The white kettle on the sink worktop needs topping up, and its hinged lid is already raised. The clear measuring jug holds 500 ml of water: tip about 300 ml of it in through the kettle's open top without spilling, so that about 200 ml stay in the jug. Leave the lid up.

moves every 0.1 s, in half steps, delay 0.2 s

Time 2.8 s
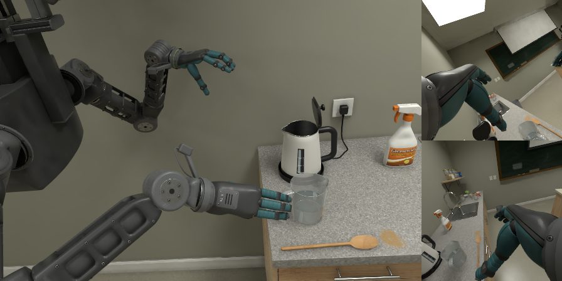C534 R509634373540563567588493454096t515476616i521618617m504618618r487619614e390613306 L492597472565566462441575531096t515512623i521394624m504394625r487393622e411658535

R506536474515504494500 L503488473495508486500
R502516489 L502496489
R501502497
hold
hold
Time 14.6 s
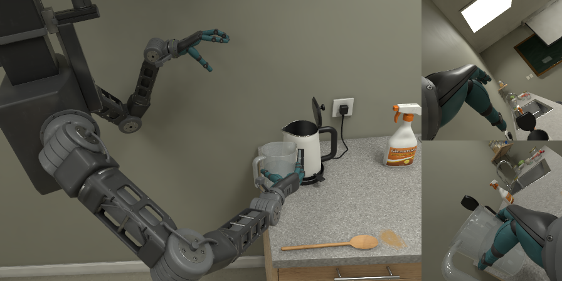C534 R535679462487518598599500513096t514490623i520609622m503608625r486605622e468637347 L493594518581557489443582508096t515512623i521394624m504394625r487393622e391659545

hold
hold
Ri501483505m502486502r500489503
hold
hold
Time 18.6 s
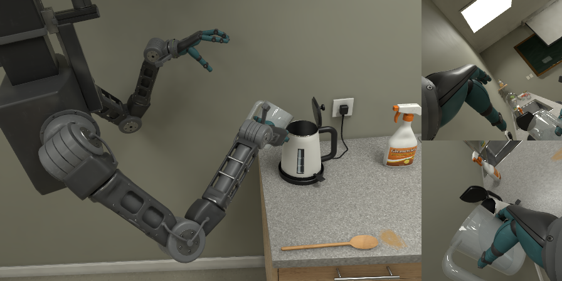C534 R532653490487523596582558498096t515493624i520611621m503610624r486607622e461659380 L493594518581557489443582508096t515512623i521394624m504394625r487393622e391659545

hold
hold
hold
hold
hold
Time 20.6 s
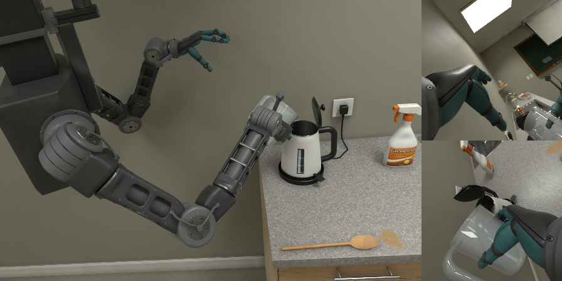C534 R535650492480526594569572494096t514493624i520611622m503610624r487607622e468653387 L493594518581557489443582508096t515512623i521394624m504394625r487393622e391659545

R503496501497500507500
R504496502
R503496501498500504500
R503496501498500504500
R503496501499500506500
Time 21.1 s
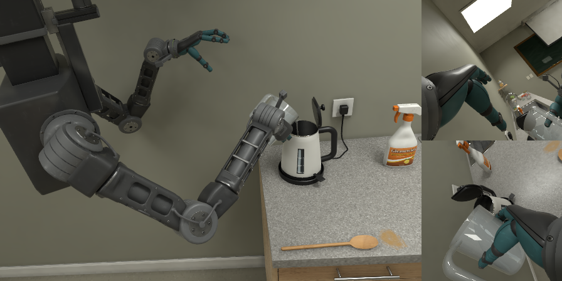C534 R536650492479528594567574493096t514493624i521611622m503610624r487607622e470652388 L493594518581557489443582508096t515512623i521394624m504394625r487393622e391659545

R503496501497500507500
R504494502
R504496502498500504500
R503496501499500506500
R503496501497500507500
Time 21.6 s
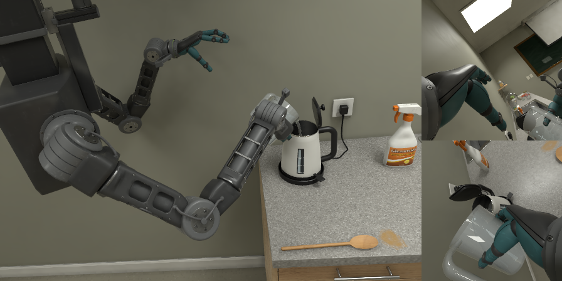C534 R537650492478529593563577491096t514493624i521611622m503610624r487607622e471650389 L493594518581557489443582508096t515512623i521394624m504394625r487393622e391659545

hold
R504496502498500504500
R503496501498500504500t501538502i500486504
R503494501497500507500
R503496501
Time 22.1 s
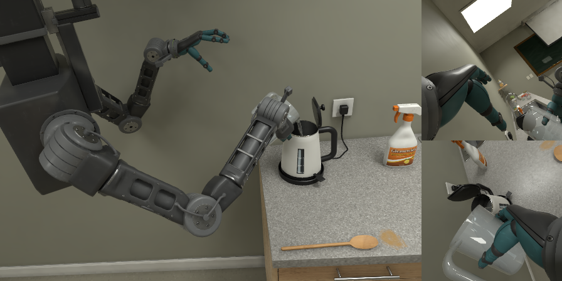C534 R537650493477530593560580489096t514493624i521611622m503610624r487607622e473649391 L493594518581557489443582508096t515512623i521394624m504394625r487393622e391659545

R504496502498500504500
R503498501498500504500
R503496501499500506500
R504496499498500504500
R503496501498500504500
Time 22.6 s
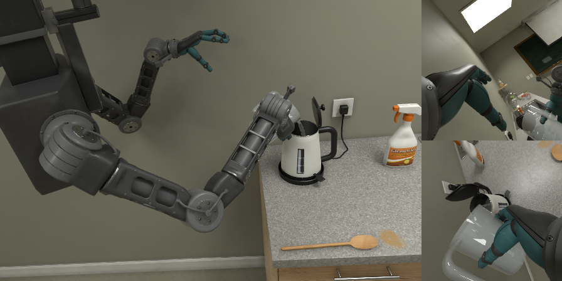C534 R537649493476531592556582488096t515493624i521611622m503610624r487607622e474647392 L493594518581557489443582508096t515512623i521394624m504394625r487393622e391659545

R503496501
hold
hold
hold
hold
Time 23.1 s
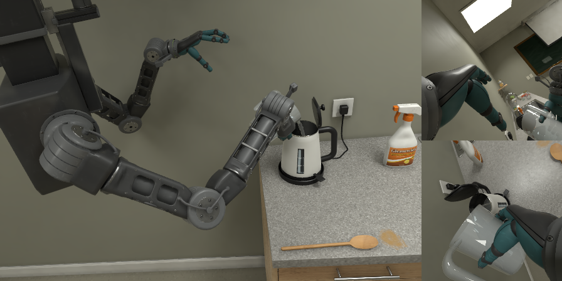C534 R538649493475531592555583487096t515493624i521611622m503610624r487607622e475646393 L493594518581557489443582508096t515512623i521394624m504394625r487393622e391659545

hold
hold
hold
hold
hold
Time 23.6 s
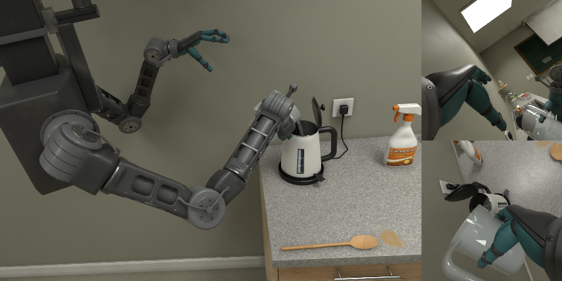C534 R538649493475531592555583487096t515493624i521611622m503610624r487607622e475646393 L493594518581557489443582508096t515512623i521394624m504394625r487393622e391659545

hold
hold
hold
hold
hold
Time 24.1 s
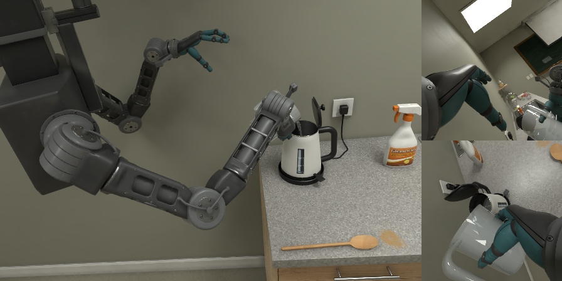C534 R538649493475531592555583487096t515493624i521611622m503610624r487607622e475646393 L493594518581557489443582508096t515512623i521394624m504394625r487393622e391659545

hold
hold
Rt499538502r501485503
hold
hold
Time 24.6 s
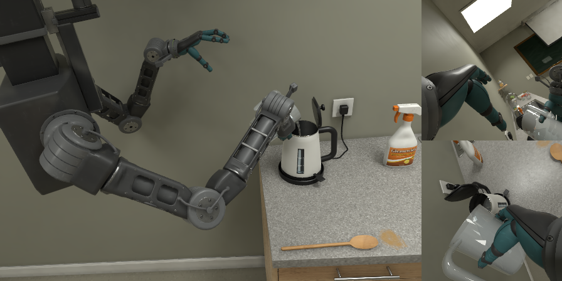C534 R538649493475531592555583487096t515493624i521611622m503610624r487607622e475646393 L493594518581557489443582508096t515512623i521394624m504394625r487393622e391659545

hold
hold
hold
hold
hold
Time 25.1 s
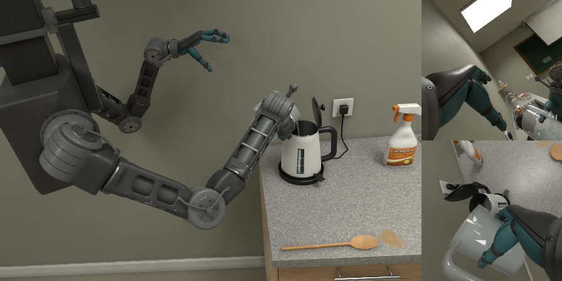C534 R538649493475531592555583487096t515493624i521611622m503610624r487607622e475646393 L493594518581557489443582508096t515512623i521394624m504394625r487393622e391659545

hold
hold
hold
hold
hold
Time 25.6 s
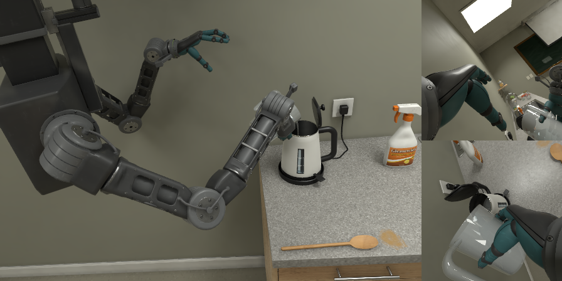C534 R538649493475531592555583487096t515493624i521611622m503610624r487607622e475646393 L493594518581557489443582508096t515512623i521394624m504394625r487393622e391659545

hold
hold
R497500499502500496500
R495502496505500489500
R491506494511500480500t498537502r502485503
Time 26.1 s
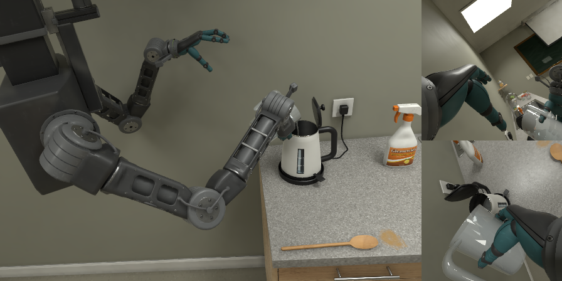C534 R538649493475531592555583487096t515493624i521611622m503610624r487607622e474647392 L493593518581557489443582508096t515512623i521394624m504394625r487393622e391659545

R488506494515500473500e465538471
R483508493517500469500
R479510490516500467500
R476514483516500467500
R470518475517500469500
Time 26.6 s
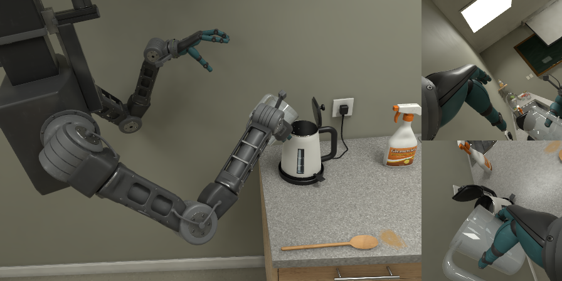C534 R534651491482525595574567496096t513493624i521611622m504610624r487607622e466656384 L493593518581557489443582508096t515512623i521394624m504394625r487393622e391660545

R474526462517502469500
R482530454516502467500
R494532446516502467500
R503534442516502467500t501537502i499486504
R513540435516504467500
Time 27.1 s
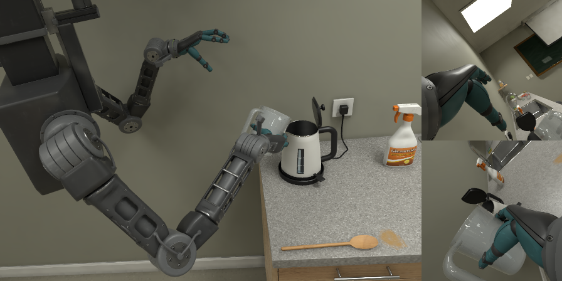C534 R529657483489516598590544503096t513492624i521610622m504610624r487607622e451663368 L493594518581557489443582508096t515512623i521394624m504394625r487393622e391660545

R520542435516504470500
R522532448511504478500
R520520466507504485500
R515514480506502491500
R513514484504502492500t502537503m501484502r501485503
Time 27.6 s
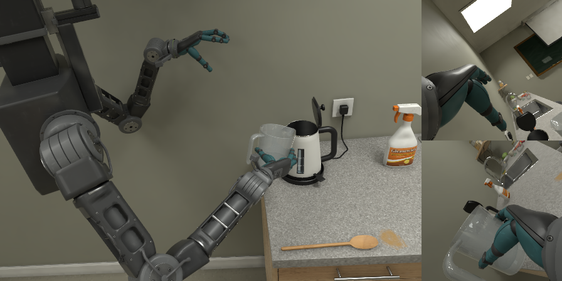C534 R533666467495507600598519504096t513493624i520610622m503609624r487607622e450656352 L493594518581557489443582508096t515512623i521394624m504394625r487393622e391660545

R518516473503504493500
R520518469504504492500
R529532458506504488500
R541548450507504485500
R547560445506504484500
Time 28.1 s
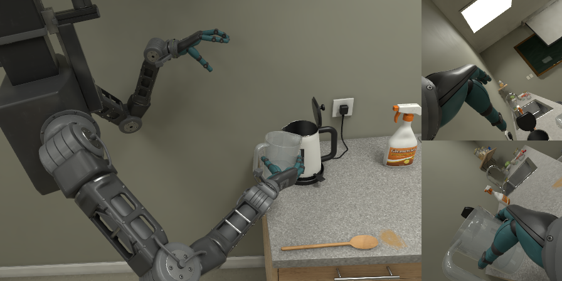C534 R537671461498503600599511501096t514492624i520610622m503609625r487607622e464640345 L493594518581557489443582508096t515512623i521394624m504394625r487393622e391660545

R549564451507504485500
R547570460506504488500
R544576469504504492500
R535570480501504494500
R526558489
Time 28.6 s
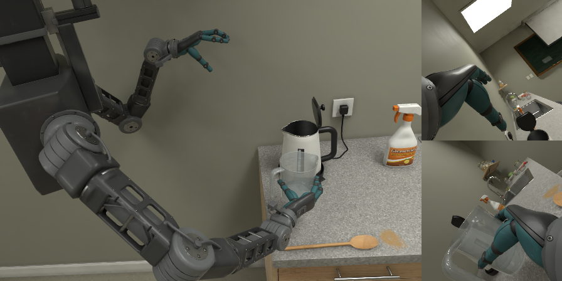C534 R549688448502497600600498498096t515492624i520610622m503609625r486606622e469643356 L493593518581557489443582508096t515512623i521394624m504394625r487393622e391660545

R518540495
R510524498
R506510498
R503504498500502500500t499538503i501487504
hold
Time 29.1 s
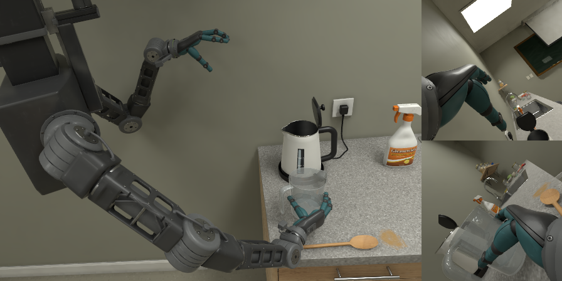C534 R555701445503497600600496497096t515492624i520610622m503609625r486606622e470647367 L493593518581557489443582508096t515512623i521394624m504394625r487393622e391660545

hold
hold
R502498499502500499500
hold
R501498502
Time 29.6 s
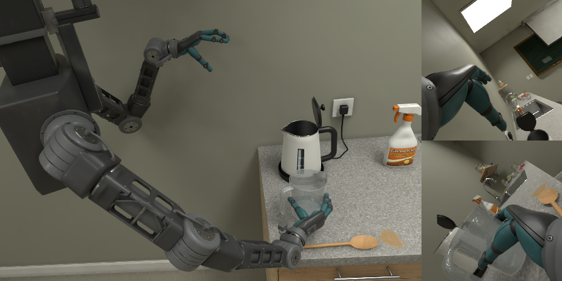C534 R555701445503497600600496496096t514492624i520610622m503609625r487607622e470647368 L493594518581557489443582508096t515512623i521394624m504394625r487393622e391660545

hold
hold
hold
hold
hold
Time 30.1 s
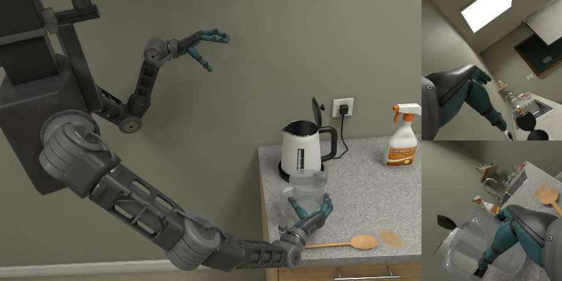C534 R555701445503497600600496496096t514492624i520610622m503609625r487607622e470647368 L493594518581557489443582508096t515512623i521394624m504394625r487393622e391660545

hold
hold
hold
hold
hold
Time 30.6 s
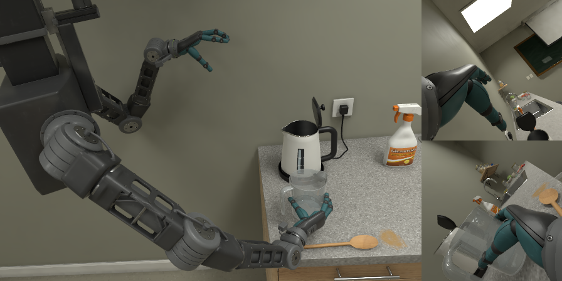C534 R555701445503497600600496496096t514492624i520609622m503609625r487607622e470647368 L493594518581557489443582508096t515512623i521394624m504394625r487393622e391660545

hold
hold
hold
hold
hold
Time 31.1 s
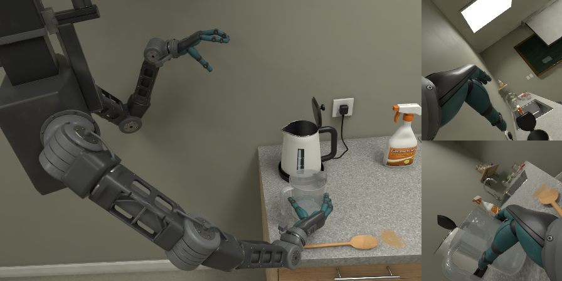C534 R555701445503497600600496496096t514492624i520609622m503609625r487607622e470647368 L493593518581557489443582508096t515512623i521394624m504394625r487393622e391660545

Rt501538502m501485501
hold
hold
hold
hold
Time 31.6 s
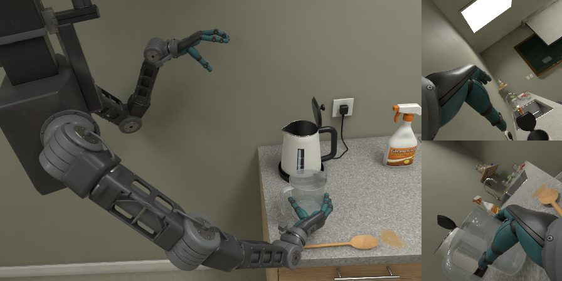C534 R555701445503497600600496496096t514493624i520609622m503609625r487606622e470647368 L493593518581557489443582508096t515512623i521394624m504394625r487393622e391660545

hold
hold
hold
hold
hold
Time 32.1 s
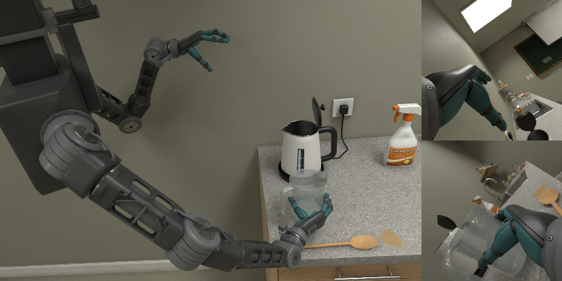C534 R555701445503497600600496496096t514493624i520609622m503609625r487606622e470647368 L493594518581557489443582508096t515512623i521394624m504394625r487393622e391660545

hold
hold
hold
hold
hold
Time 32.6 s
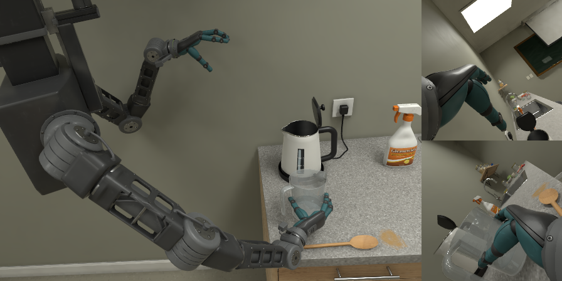C534 R555701445503497600600496496096t514493624i520609622m503609625r486607622e470647368 L493593518581557489443582508096t515512623i521394624m504394625r487393622e391660545

hold
hold
hold
hold
hold
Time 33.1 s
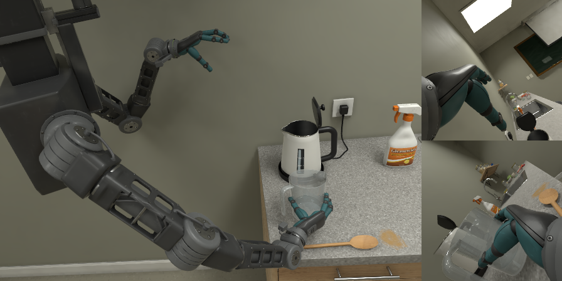C534 R555701445503497600600496496096t514493624i520609622m503609625r486607622e470647368 L493593518581557489443582508096t515512623i521394624m504394625r487393622e391660545

hold
hold
hold
hold
hold
